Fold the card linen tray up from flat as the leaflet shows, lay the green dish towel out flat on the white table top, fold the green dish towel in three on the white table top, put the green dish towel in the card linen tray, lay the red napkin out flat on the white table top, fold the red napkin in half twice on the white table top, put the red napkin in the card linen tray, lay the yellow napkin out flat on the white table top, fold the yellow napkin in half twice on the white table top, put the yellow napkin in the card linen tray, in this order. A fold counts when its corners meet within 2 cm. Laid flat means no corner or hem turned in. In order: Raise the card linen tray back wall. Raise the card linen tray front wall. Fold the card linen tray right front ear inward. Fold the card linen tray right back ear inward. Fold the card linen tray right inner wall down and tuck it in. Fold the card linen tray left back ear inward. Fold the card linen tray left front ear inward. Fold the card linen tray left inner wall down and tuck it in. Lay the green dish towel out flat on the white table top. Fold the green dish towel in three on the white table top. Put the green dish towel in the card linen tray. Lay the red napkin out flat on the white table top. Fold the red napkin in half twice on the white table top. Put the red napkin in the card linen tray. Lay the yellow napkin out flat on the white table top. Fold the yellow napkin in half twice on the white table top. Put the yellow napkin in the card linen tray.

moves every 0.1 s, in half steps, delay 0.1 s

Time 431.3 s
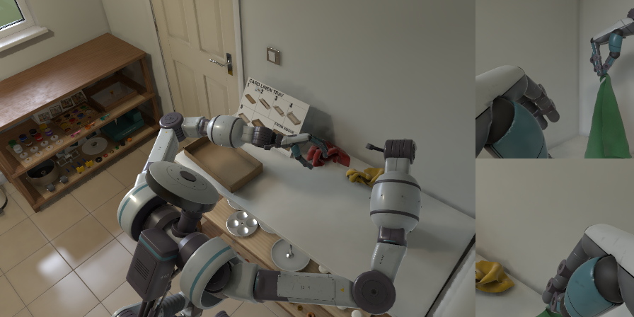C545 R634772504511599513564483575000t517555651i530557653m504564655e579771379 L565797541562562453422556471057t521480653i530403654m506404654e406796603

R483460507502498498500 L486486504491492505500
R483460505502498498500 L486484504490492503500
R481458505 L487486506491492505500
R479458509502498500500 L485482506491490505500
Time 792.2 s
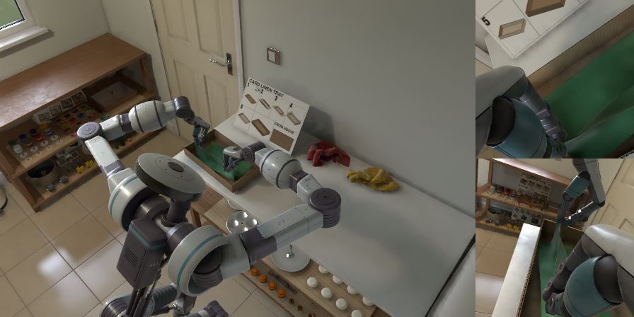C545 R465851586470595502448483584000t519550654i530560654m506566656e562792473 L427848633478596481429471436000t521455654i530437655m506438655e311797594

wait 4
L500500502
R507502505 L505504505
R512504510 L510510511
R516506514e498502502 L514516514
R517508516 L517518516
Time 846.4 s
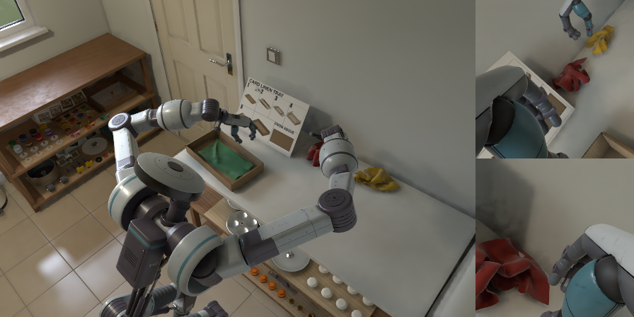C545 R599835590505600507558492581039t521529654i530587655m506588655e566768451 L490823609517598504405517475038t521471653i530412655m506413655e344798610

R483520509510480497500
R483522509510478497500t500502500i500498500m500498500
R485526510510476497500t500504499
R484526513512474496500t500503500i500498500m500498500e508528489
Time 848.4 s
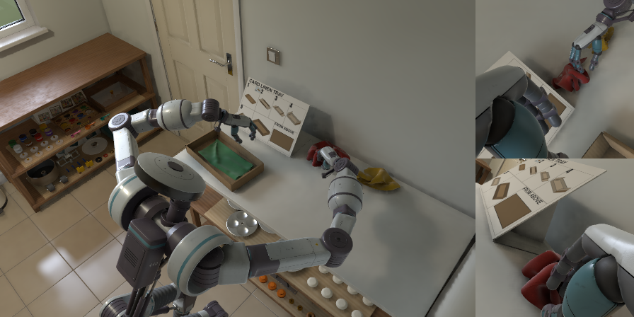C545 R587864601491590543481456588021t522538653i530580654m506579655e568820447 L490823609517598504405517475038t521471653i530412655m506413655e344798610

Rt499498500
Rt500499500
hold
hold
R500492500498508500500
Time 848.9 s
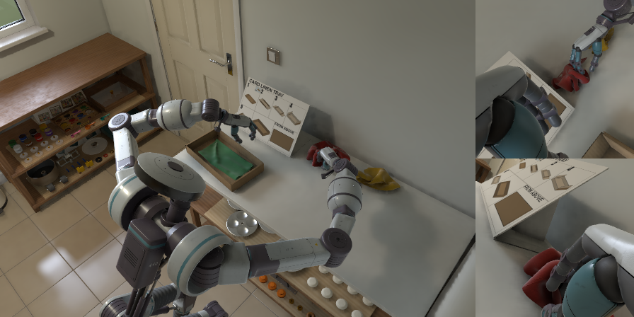C545 R587865601491590543481456588019t521538653i530578654m506578654e568821448 L490823609517598504405517475038t521471653i530412655m506413655e344798610

R500482500494516499500i500501500
R500474500494522499500
R498474500492524499500
R498482502492524499500e510410500
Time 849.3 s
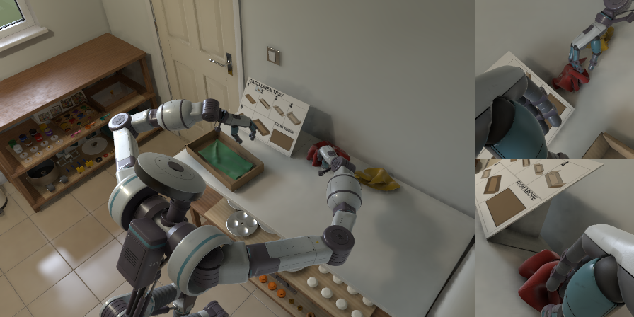C545 R587863601495591541489459590020t521538653i530578654m506578654e570813446 L490823609517598504405517475038t521471653i530412655m506413655e344798610

R499486504492526499500
R501492504492526501500
R501490504490528503500t500499500m500501500e491410524
R499494504488530504500e491440524
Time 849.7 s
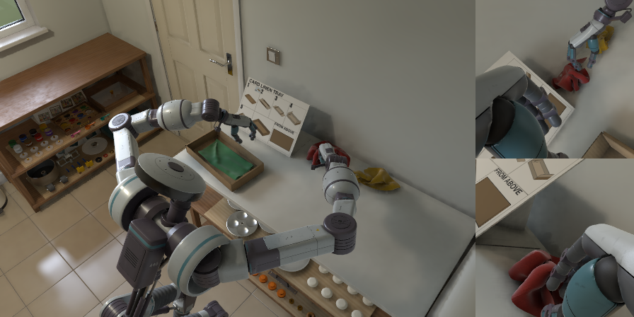C545 R587860601502593536506464593020t521538653i530579654m506578654e571794448 L490823609517598504405517475038t521471653i530412655m506413655e344799610

R499494508490532503500e493470521
R499502508488534504500e495498521
R504492514488538504500e491496524
R500496512488538504500e489496534
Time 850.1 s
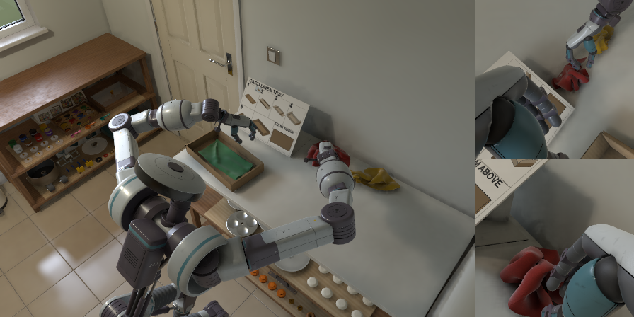C545 R587859602506596529528471592022t521537653i530579654m506579654e569787452 L490823609517598504405517475039t521471653i530412655m506413655e344799610

R498496512488540502500e486490541
R498500510486540502500
R498500510486538504500
R501500508489538506500
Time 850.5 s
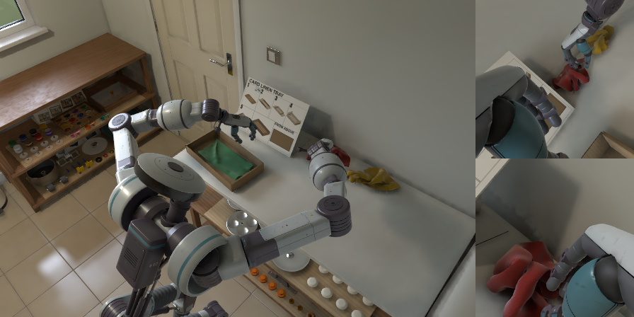C545 R588858604510598518553479582022t521537653i530579654m506579654e567785459 L490823608517599504405517475039t521471653i530412655m506413655e344799610

R501504506491536505500
R501510506493534505500e481496545
R501514504493534505500e480496541
R501516504493532505500e480500541
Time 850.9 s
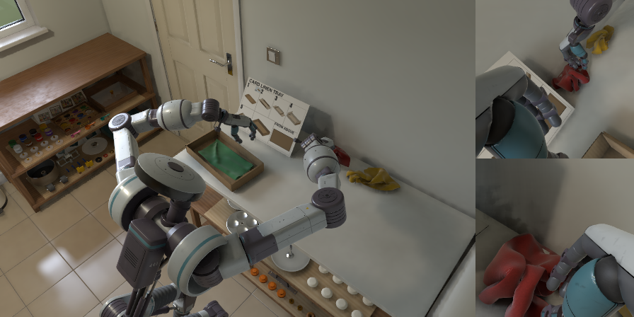C545 R588859605509599510573487567022t521537653i530579654m506579654e563784468 L490823608517598504405517475039t521471653i530412655m506413655e344799610

R502518502493528505500
R502520502495520505500
R500522500496512503500
R498526500
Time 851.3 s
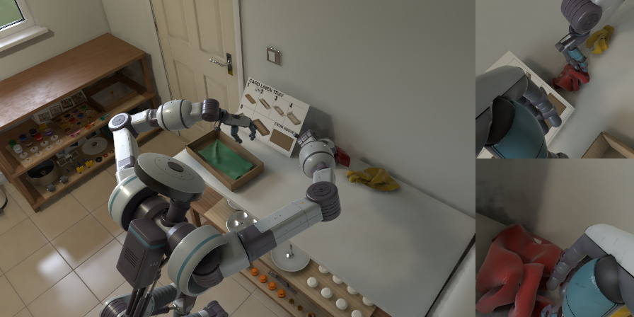C545 R589862605507600504585492552022t521537653i530579654m506579654e560785475 L490823609517598504405517475039t521471653i530412655m506413655e344799610

R500528500500502500500
R500520500
hold
hold
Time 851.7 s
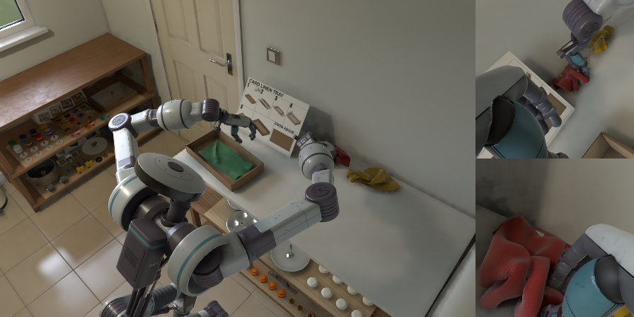C545 R589867605506600504586493550022t521537653i530579654m506579654e560788476 L490823609517598504405517475039t521471653i530412655m506413655e344799610

R500500500
hold
R500502500t500502500
R498502500t501506498i500497499m500498499
Rt500502500i500499500m500498500
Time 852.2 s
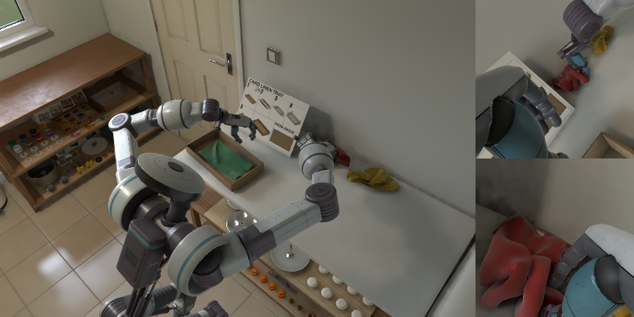C545 R588868605506600504586493550021t521538653i530579654m506579654e560788476 L490823609517598504405517475039t521471653i530412655m506413655e344799610

Rt500504500i500498500m500499500
Rt500508498i500495498m500498499
Rt500499500i500499500m500499500
Rt500499501i500498501m500497501
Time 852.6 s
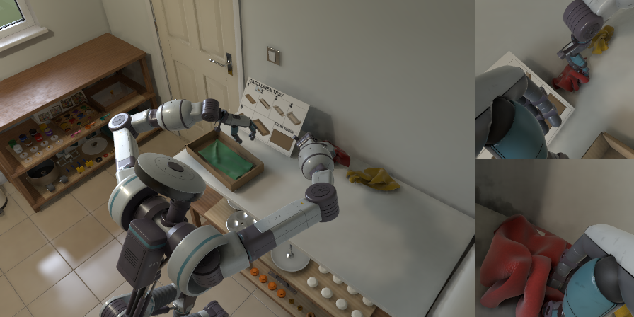C545 R588868605506600504586493550010t522545652i530574653m506577653e560788477 L490823609517598504405517475039t521471653i530412655m506413655e344799610

R498502500t500499501i500501501m500500501
Rt500497501i500501500
Rt500501500i500498500m500498500
Rt500503500i500497500m500495500
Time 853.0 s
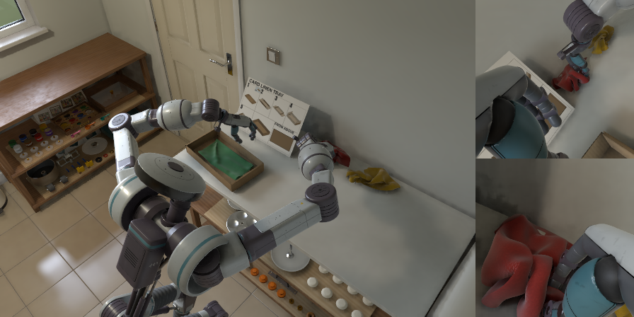C545 R588868605506600504586493550014t522542653i530575654m506576654e560789477 L490823609517598504405517475039t521471653i530412655m506413655e344799610

R498500500
R498502500t500504500i500495500m500495500
Rt500503500m500495500
Rt499503500i500496500m500495500
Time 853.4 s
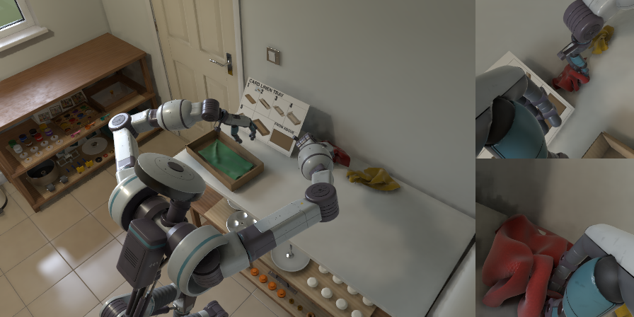C545 R588868605506600504586493550004t522546653i530571655m506570655e560789477 L490823609517598504405517475039t521471653i530412655m506413655e344799610

Rt499503500i500495500m500495500
Rt500503500i500495500m500495500
Rt500504500i500495500m500495500
Rt500505500i500494499m500495499
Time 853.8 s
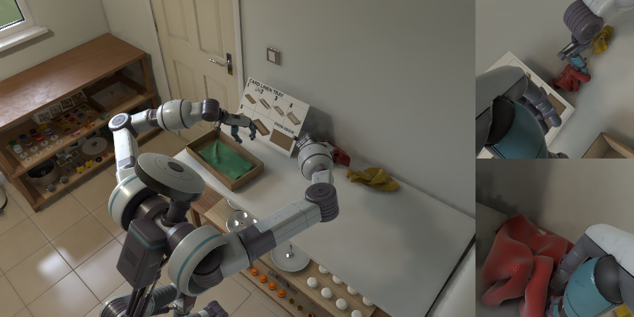C545 R588868605506600504586493550000t521547653i530566655m506564655e560789477 L490823609517598504405517475039t521471653i530412655m506413655e344799610

Rt500503499m500499499
Rt501509497i499492497m500496498
Rt502516494i499488495m501494497
Rt502521493i499486495m501492497
hold
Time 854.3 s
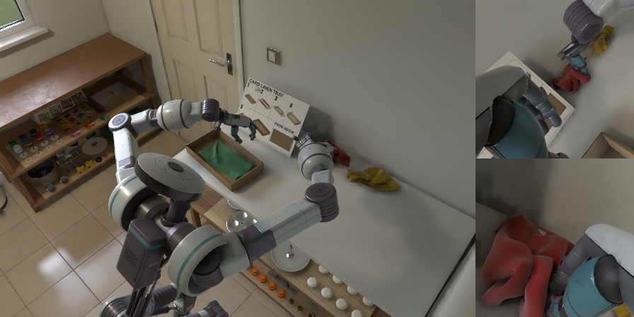C545 R588868605506600504586493550000t521548654i530565655m506562655e559789477 L490823609517598504405517475039t521471653i530412655m506413655e344799610

hold
R500492498
R501482496e501484496
R504474489e504478489
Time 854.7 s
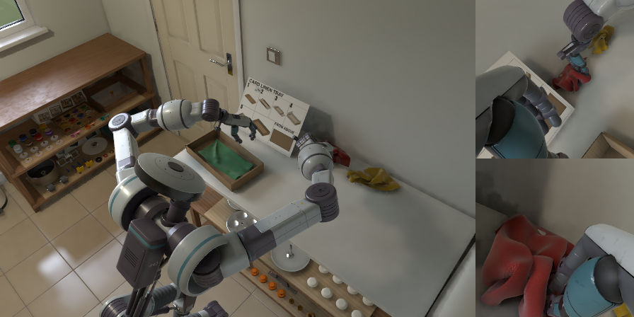C545 R588867605506600504586493550000t520548654i530565656m506561655e560789476 L490823609517598504405517475039t521471653i530412655m506413655e344799610

R504468485
R503466479
R503464477
R502466475
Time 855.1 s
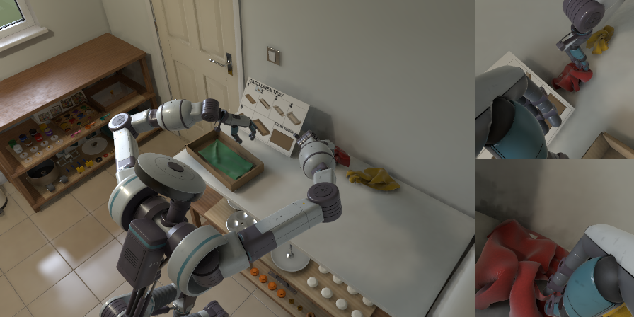C545 R588861602506600504586492550000t520548654i530565656m506561655e561784473 L490823609517598504405517475039t521471653i530412655m506413655e344799610

R500466476
R497472478
R499478480e505480481
R500488486
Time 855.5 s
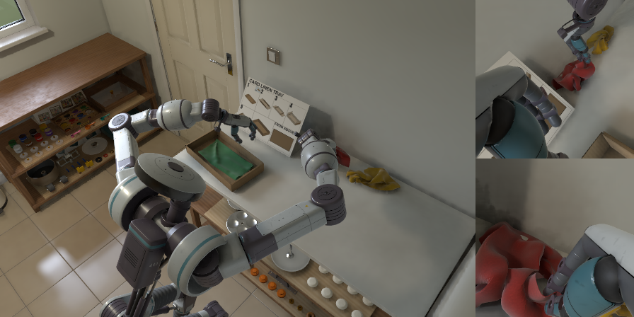C545 R588854597506600504586492550000t520548654i530565656m506561655e563781467 L490823609517598504405517475039t521471653i530412655m506413655e344799610

hold
hold
R500500502
hold
